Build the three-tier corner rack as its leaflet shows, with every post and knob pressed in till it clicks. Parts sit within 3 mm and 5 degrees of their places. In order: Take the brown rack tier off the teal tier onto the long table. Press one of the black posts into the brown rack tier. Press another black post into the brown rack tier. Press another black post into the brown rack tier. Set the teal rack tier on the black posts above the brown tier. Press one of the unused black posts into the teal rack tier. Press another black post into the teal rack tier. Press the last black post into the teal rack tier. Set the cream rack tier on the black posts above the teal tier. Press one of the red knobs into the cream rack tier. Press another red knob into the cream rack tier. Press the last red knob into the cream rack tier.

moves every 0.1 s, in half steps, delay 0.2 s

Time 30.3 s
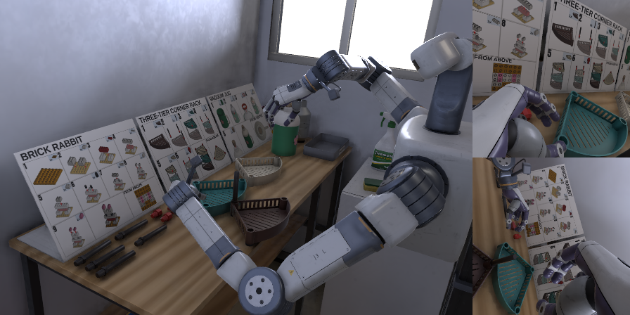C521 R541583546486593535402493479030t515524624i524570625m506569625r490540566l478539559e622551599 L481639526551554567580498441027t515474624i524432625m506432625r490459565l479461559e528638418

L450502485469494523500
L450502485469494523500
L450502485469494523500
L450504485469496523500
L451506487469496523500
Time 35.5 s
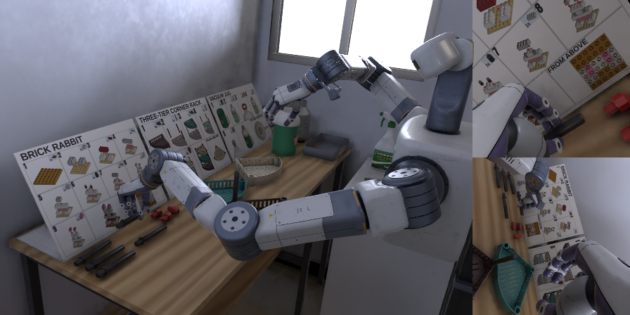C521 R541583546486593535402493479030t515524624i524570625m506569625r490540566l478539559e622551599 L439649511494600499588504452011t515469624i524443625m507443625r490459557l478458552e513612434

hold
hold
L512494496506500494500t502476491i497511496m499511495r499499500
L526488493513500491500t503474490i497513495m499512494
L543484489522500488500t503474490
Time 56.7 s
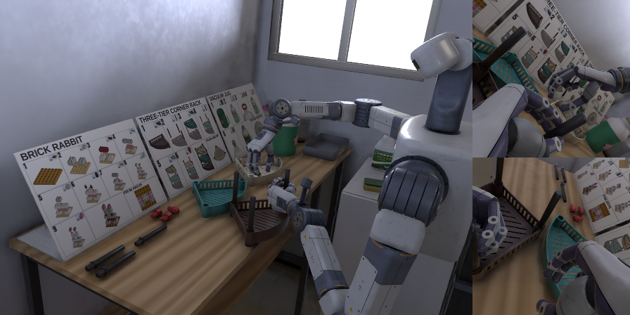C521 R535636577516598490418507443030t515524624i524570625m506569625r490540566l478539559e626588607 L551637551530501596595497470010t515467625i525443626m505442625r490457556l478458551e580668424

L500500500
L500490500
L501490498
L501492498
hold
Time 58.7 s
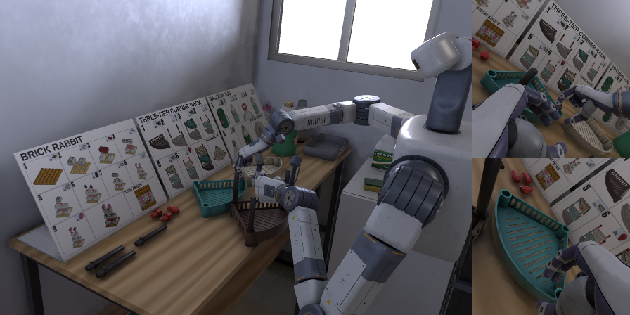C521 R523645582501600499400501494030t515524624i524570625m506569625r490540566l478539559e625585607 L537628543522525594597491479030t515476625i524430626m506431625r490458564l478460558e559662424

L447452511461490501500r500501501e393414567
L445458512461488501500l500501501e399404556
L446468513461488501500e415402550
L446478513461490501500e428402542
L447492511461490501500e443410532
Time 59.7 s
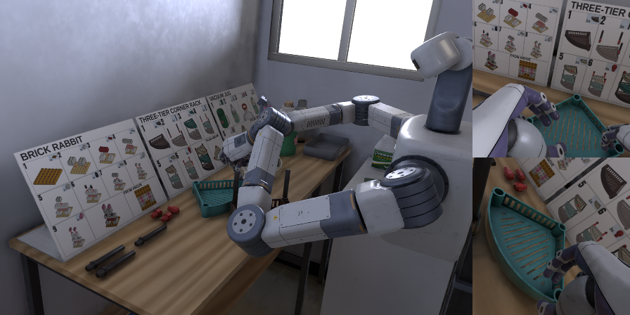C521 R522645582500600499400500498030t515524624i524570625m506569625r490540566l478539559e624585607 L509617548507581558599488506030t515476625i524430626m506431625r490460566l478461560e520620451

L446546513462488499500e496436540
L445548515463488502500e510456551
L447548516463490502500e521468563
L449550517463490502500
L451550516466490502500
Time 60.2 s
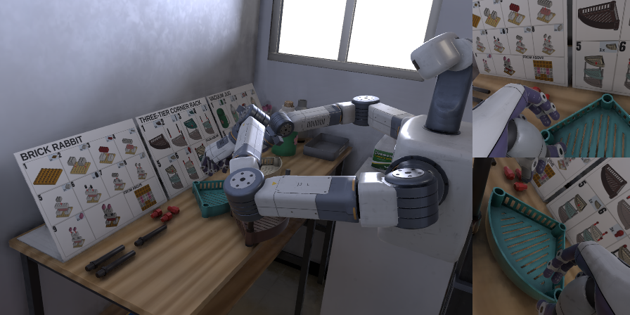C521 R522645582500600499400500498030t515524624i524570625m506569625r490540566l478539559e624585607 L494629550501596528598493520030t515476625i524430626m506431625r490460566l478461560e517602461

L461552513471492500500e539482565
L476550508483496501500e526488541
R500500500 L491544503e510498514
L498528499499500502500e502500501
hold
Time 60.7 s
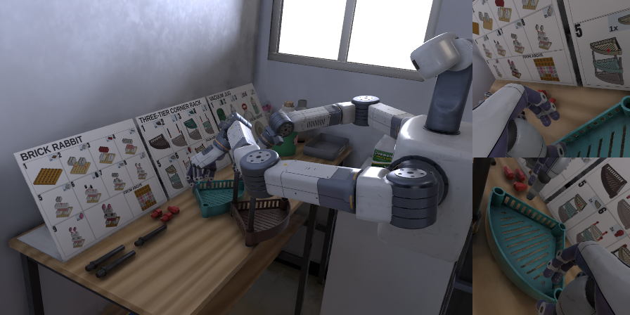C521 R522646582500600499400500498030t515524624i524570625m506569625r490540566l478539559e624585606 L483641552500600501596499528030t515476625i524430626m506431625r490460566l478461560e525597477

hold
hold
hold
R501516503 L498516503
R500534504 L498532506e507502507
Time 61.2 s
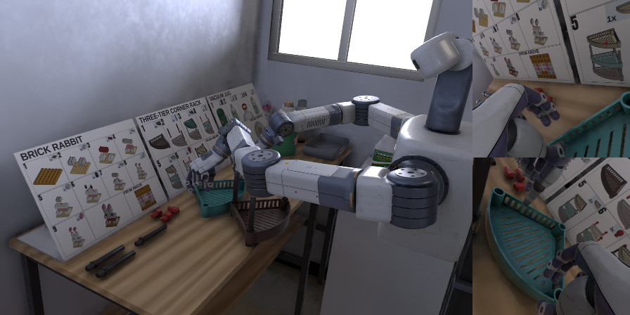C521 R522646582500600499400500498030t515524624i524570625m506569625r490540566l478539559e624585607 L483646552500600500596501528030t515476625i524430626m506431625r490460566l478461560e525597477

R500544504502502501500 L500540504e506504506
R498542503 L498538503
R499538502 L499538502
R500534500 L500534500
R501520498 L500520500
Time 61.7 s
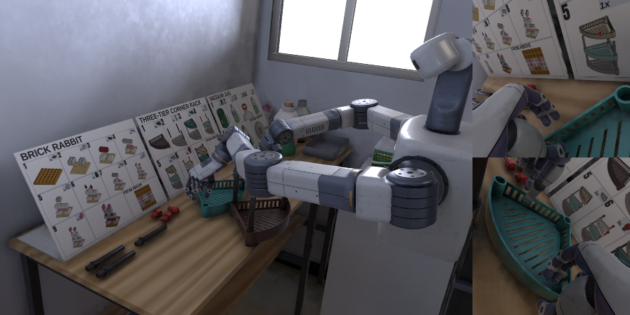C521 R522653583500600500400500499030t515524624i524570625m506569625r490540566l478539559e624589606 L482653553500600500596500528030t515476625i524430626m506431625r490460566l478461560e527598479

L500508500
hold
hold
Rt500504500i500496500m500495500 Lt500494500i500506500m500505500
hold
Rt500504500i500496500m500495500 Lt500494500i500507500m500505500
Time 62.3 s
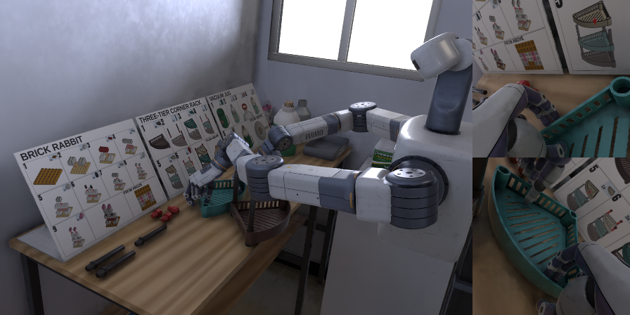C521 R522658583500600500400500499030t515524624i524570625m506569625r490540566l478539559e624591606 L482658553499600500596501528030t515476625i524430626m506431625r490460566l478461560e528601479

Rt500504500i500496500m500495500 Lt500495500i500507500m500505500
Ri500496500m500495500 Lt500495500i500507500m500505500
Rt500503500i500496500m500495500 Lt500495500i500507500m500505500
Rt500504500i500496500m500495500 Lt500495500i499507500m500505500
Rt500504500i500495500m500495500 Lt500495500i499507499m500505500
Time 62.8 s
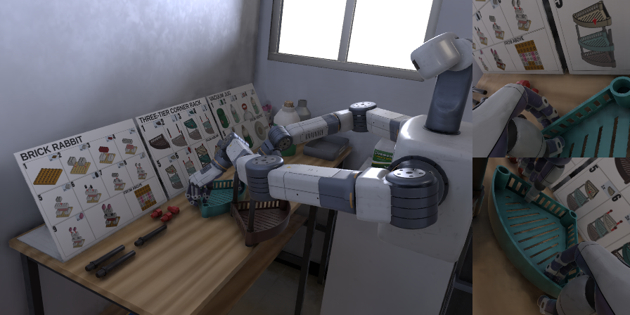C521 R522658583500600500400500499017t515530624i524563625m506561625r490540566l478539559e624591606 L482658553500600500596501528012t515467625i524441626m506439625r490460566l478461560e528601479

Rt500504500i500495500m500495500 Lt500494500i500503499m500505500
Rt500504500i500495500m500495500 Lt500499499i500501499m500505500
Rt500504500i500495500m500500499 Lt500492498i499505499m500502499
Rt500504500i500495500m500501499 Lt502478491i497512495m500507495r500500498l501499498
Rt500505498i499498499m500496498 Lt504466484i495518492m499513492r500500497
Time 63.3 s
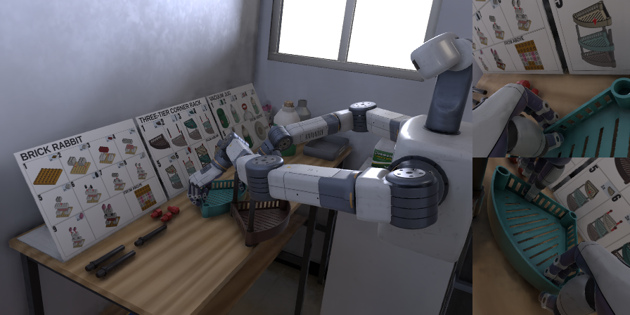C521 R522658583500600500400500499004t515536624i524556625m506555626r490540566l478539559e624591606 L482658553500600500596500528001t515463625i524447626m506446626r490460566l478461560e528601479

Rt502518493i498491496m499489496r500501498l501501498 Lt505463480i494519490m499515491r500500497l501499497
Rt504529485i496485492m498484492r500500497 Lr500500497
Rt504533483i496484492m498483491r500500497l501500497 Lr500500497l500500498
Ri496484492m497483491r500500497l500500498 Lr500500497l500500498
Rr500500497l500500498 Li493519491r500500497l500500498
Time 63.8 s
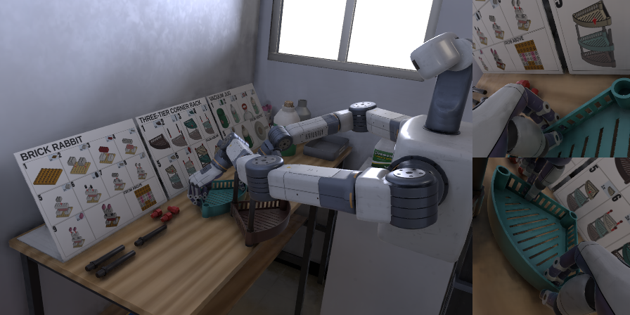C521 R522658583500600500400500499000t515539624i523553625m507553625r490540564l479540558e624591606 L482658553500600500596501528000t515460624i525449626m504448624r490460563l479460556e528601479

Rm497483490r500500497l500501498
Ri495486493r500500497l501501498 Lm500514492r500499497l500499498
R500500500
Rt503533482r500501497l500501498 L500498500
R500494500 L500494500t505465481i494520490m498513492r499499499l500499498
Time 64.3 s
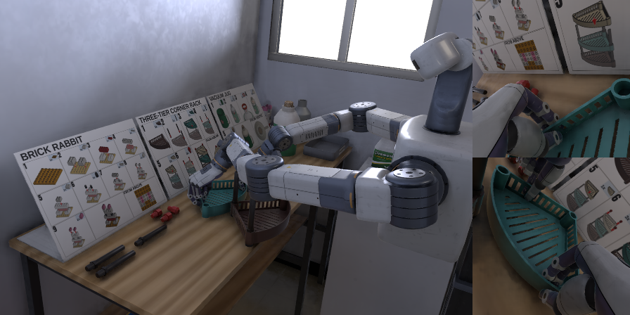C521 R522658583500600500400500499000t516539624i525551624m508552625r490540560l479540554e624591606 L482658553499600500596501528000t515460624i524448626m505448624r490460559l479460553e528601479

R500488500 L500488500
R500478500r499501499l500501499 L501478498
R500470500 L501470498r500498499
R498466499 L500466500
R498470499r500501499l500500499 L500470500
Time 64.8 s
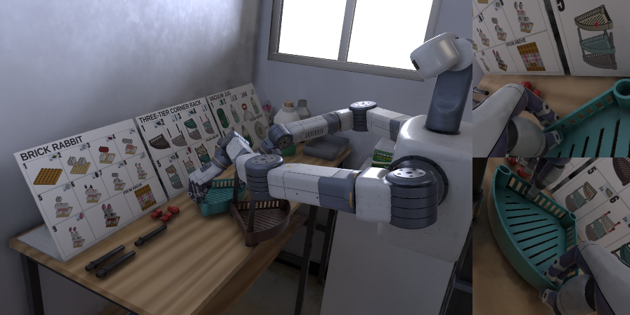C521 R522656583500600500400500499000t516539624i524552624m508552625r490541557l478542552e624590606 L482656553500600500596501528000t516460624i525448626m508448624r490458557l478458551e527600479

R500482500 L502482501
hold
hold
hold
R498496499e500492500 L500494500
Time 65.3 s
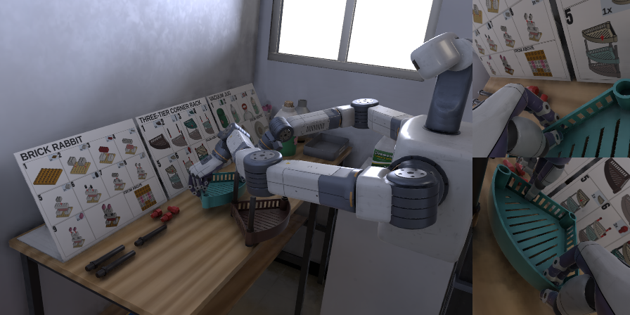C521 R522650583500600500400500499000t516539624i524552624m508552625r490542556l478542551e624588606 L482650553500600500596501528000t516460624i525448626m508448624r490457556l478458551e526597478

R500484500e498476499 L500482500e498478499
R500466500e500464500 L500466500e498464499
R501452498e500458500 L500452500e499458497
R501446498e500454500 L503446499e498452499
R500452500e500454500 L503452499e499456497
R498456499e500456500 L500458500e499456497
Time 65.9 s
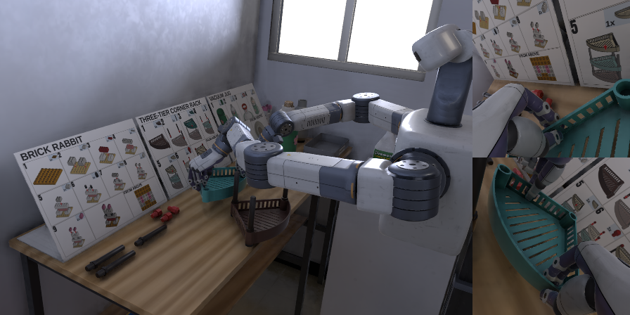C521 R522644583500600500400500499000t516539624i524552624m508552625r490542556l478542551e624581606 L482643553499600500596501528000t516460624i525448626m508448624r490457556l478458551e526591478

R498460499i496487494m497483489r500501500e500458500 L500460500e498458499
R498464499e500464500 L500464500e500466500
R500476500e498470499 L502476501e503470499
Re498482499 L502490501
hold
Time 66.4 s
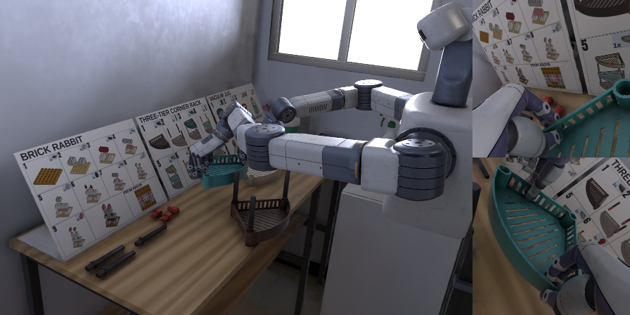C521 R522633583500600500400500499000t516539624i524552625m507552625r490543556l478542551e624570606 L482633553499600500596501528000t516460624i525448626m508448624r490457556l478458551e526580478

hold
hold
Lt505465481
R500490500 L500490500
R501472498 L500472500
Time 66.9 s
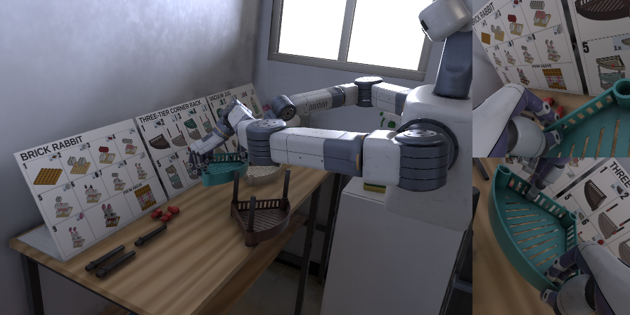C521 R522631583500600500400500499000t515539624i524552625m506552625r490543556l478542551e624568606 L482631553499600500596501528000t516460624i525448626m508448624r490457556l478458551e526577479

R501448498 L503448499
R503424495 L505422496
R514414483 L514414485e479444474
R535426456e523464505 L536428459502502501500e459450450
R555450433502500501500e532468506 L556452436
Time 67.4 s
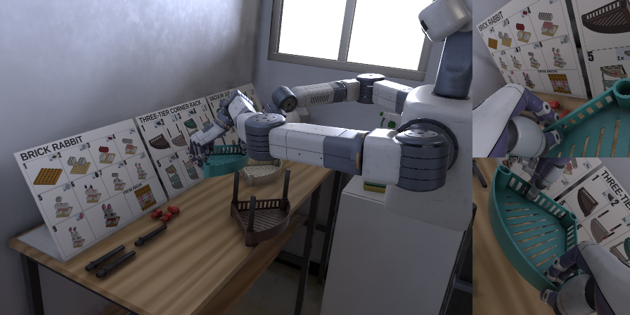C521 R522621582500600500400500499000t515539624i524552625m506552625r490543556l478542551e625564607 L482621553499600500596501528000t516460624i525448626m508448624r490457556l478458551e525573478

R568476420 L567476422503502499500e454492416
R571494415503502499500 L572494418503502499500
R573500416 L574502419503502499500
R573502416502502501500e510500499 L574504419e478426434
R571502415 L571502420500500500500e487388442
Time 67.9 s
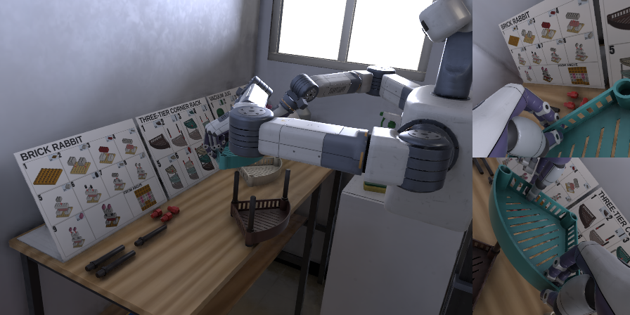C521 R536610566499600502400499499000t515539624i524552625m506552625r490543556l478542551e633558608 L496609537498600502596502527000t516460624i525448626m508448624r490457556l478458551e514566460

R567500422502500501500 L565500425500500500500e497408453
R555502438 L555504440501500498500e500446467
R537510457 L536510459e501466479
R519522479t503533483m498482489 L517522480t506465481i493521489e500490493
R507526493 L505526496e498506499
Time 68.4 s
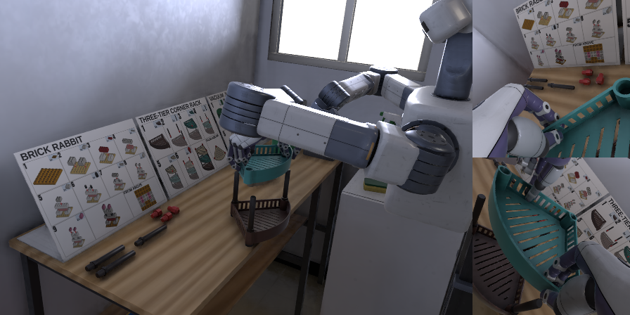C521 R554610547497600503400497500000t515539624i524552625m506552625r490543556l478542551e634558608 L514610517496600504597503526000t516460624i525448626m508447624r490457556l478458551e511549446

R503516499
hold
R501500498
L501500498
R499504502 L500504500
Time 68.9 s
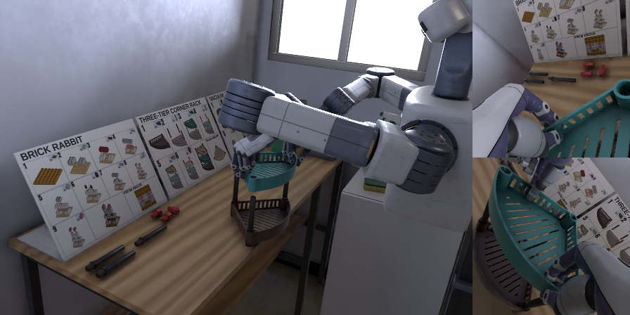C521 R556614544498600503400498500000t515539624i524552625m507552625r490543556l478542551e633560608 L516614515497600504597502526000t516460624i524448626m508448624r490457556l478458551e511548445

R498510503 L502510501500498500500
R500516504500498500500 L503514499
R501516503500496500500 L504516498500498500500
R501516503 L504516498500498500500
R499514502 L503514499
